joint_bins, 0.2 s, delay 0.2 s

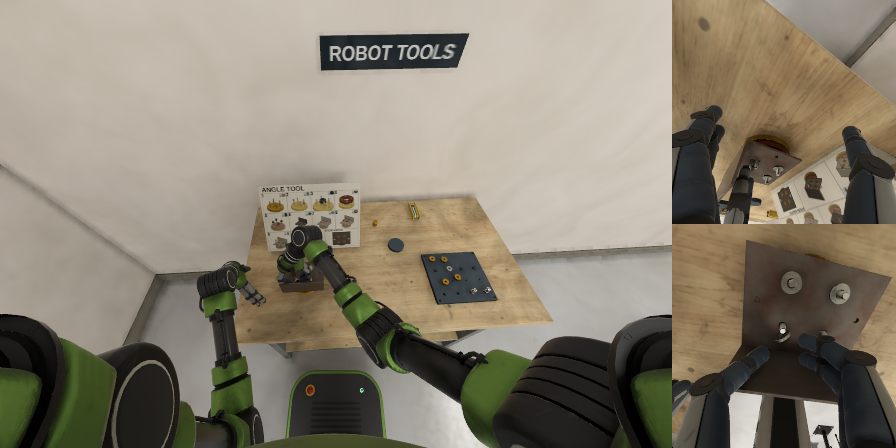R joints -36 23 76 39 -90 110, 467 152 94, -7 -3 -100, 35 -94 0, 32, tips 0 -25 145, 12 24 147, -12 24 146. L joints 20 -13 119 5 -64 -165, 447 307 97, 13 -22 -97, 86 50 0, 126, tips 0 75 145, 12 -74 147, -12 -74 147. Torso joints 707. Base. Head 0 52. Camera 109 2 887, 62 0 -79, 0 -100 0

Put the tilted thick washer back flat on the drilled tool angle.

128 129 124 128 131 126 64 128 128 128 128 128 128 128 128 128 128 128 128 128 128 128 255 128 128 128 128 128 128 128 128 128 128 128 128 128 128 128
